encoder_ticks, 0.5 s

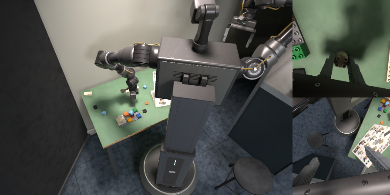R joints 144 42 -88 136 -72 66 -143, 266 -217 1426, -21 6 -98, 30 95 0, 110. L joints 41 53 -101 95 -38 -31 44, 305 383 775, 0 0 -100, 97 25 0, 30. Torso joints 930. Base. Camera -716 118 2022, 64 10 -76, 16 -99 1
3685,2524,1044,3601,1231,2796,418,110,2519,2654,898,3130,1613,1696,2550,30,930,0,0,2048

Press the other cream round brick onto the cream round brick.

3684,2524,1044,3601,1231,2795,417,110,2483,2801,886,3337,1646,1611,2661,0,930,0,0,2048
